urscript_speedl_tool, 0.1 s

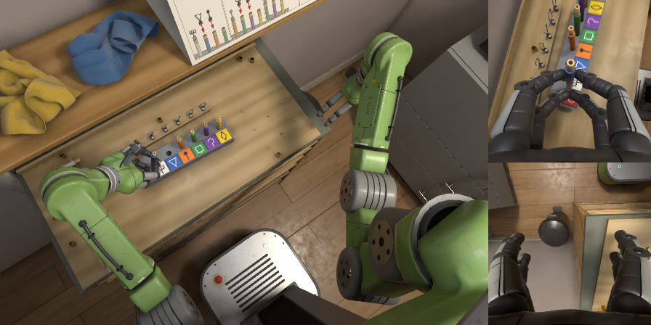R 360 819 411, 0 100 0, -83 0 -56, 126, tips 18 -74 147, 18 74 147, -18 74 147, -18 -74 147. L -180 770 208, 33 83 45, 71 10 -70, 9, tips 19 13 146, 18 -12 146, -18 -6 146, -18 5 146. Base. Camera 894, 8 96 27, 100 -8 0

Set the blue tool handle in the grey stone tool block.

speedl(in_tool([0.000, 0.000, 0.000, 0.00, 0.00, 0.00]), a=5) # right
rq_move(0) # right
set_thumb([0.000, 0.000, 0.000]) # right
set_index([0.000, 0.000, 0.000]) # right
set_middle([0.000, 0.000, 0.000]) # right
set_ring([0.000, 0.000, 0.000]) # right
speedl(in_tool([0.072, -0.026, 0.102, -0.22, 0.49, -0.13]), a=5) # left
rq_move(255) # left
set_thumb([0.000, 0.000, 0.000]) # left
set_index([0.000, 0.000, 0.000]) # left
set_middle([0.000, 0.000, 0.000]) # left
set_ring([0.000, 0.000, 0.000]) # left
set_base([0.000, 0.000, 0.00])
